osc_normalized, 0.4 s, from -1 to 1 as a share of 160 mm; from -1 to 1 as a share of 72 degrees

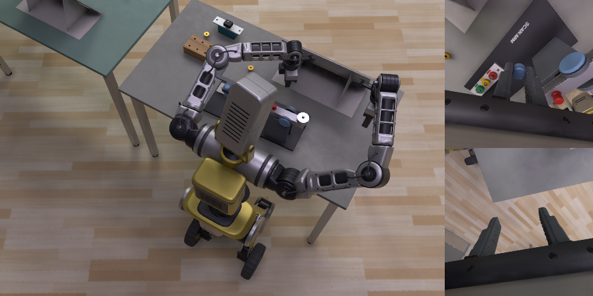R 379 -360 430, 0 0 -100, 100 0 0, 59. L 488 -4 254, 0 0 -100, -85 -52 0, 19. Base. Camera -574 -327 1826, 38 23 -90, 50 -86 -1

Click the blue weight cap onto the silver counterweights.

[0.000, 0.000, 0.000, 0.000, 0.000, 0.000, -0.08, -0.365, -0.438, 0.136, 0.000, 0.000, 0.000, 0.99, 0.000, 0.000, 0.000]
